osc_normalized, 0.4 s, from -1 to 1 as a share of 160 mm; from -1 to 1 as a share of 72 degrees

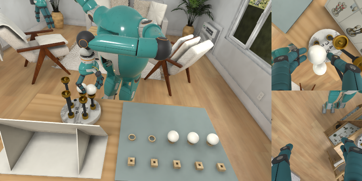R 353 -305 325, 0 0 -100, 0 100 0, 126, tips 0 -75 146, 12 74 147, -12 74 147. L 457 220 167, 0 0 -100, 98 -18 0, 55, tips 0 36 145, 12 -35 146, -12 -36 147. Base. Camera 833 721 646, -66 -43 -62, -60 79 10

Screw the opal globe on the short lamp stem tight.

[0.000, 0.000, 0.000, 0.000, 0.000, 0.000, -1.00, 0.000, 0.000, 0.000, 0.000, 0.000, 0.000, 0.000, 0.000, 0.000, 0.001, 0.000, -0.001, 0.000, 0.000, 0.236, 0.13, 0.000, 0.000, 0.000, 0.000, 0.000, 0.000, 0.000, 0.000, 0.000, 0.000, 0.000, 0.000]
